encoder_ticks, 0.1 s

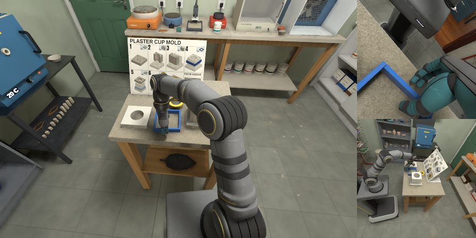R joints -9 34 19 80 1 85 -147, 442 175 34, 27 -3 -96, -96 10 -27, 36, tips 13 14 104, 18 62 106, 4 64 105. Torso joints 492. Base. Head -5 49. Camera 17 153 580, 65 -5 -76, -8 -100 0
1943,2440,2268,2955,2054,3019,372,36,13,14,104,18,62,106,4,64,105,492,0,0,2048,1995,2608

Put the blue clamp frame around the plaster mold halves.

1944,2453,2266,2965,2050,2996,369,31,13,17,104,18,61,106,4,61,105,492,0,0,2048,1994,2609
